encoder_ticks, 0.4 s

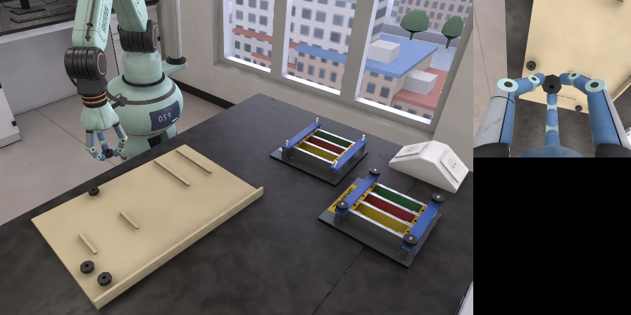R joints 48 32 95 3 51 -35, 355 -396 166, 0 0 -100, 96 -27 0, 25, tips 0 -21 147, 18 10 146, -18 10 146. Torso joints 322. Base. Camera 1166 -777 733, -54 61 -58, 75 66 0
2596,2409,3127,2087,2625,1654,25,0,-21,147,18,10,146,-18,10,146,322,0,0,2048

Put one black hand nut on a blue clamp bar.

2478,2354,3218,2087,2590,1441,10,0,-9,142,6,3,140,-5,1,139,322,0,0,2048
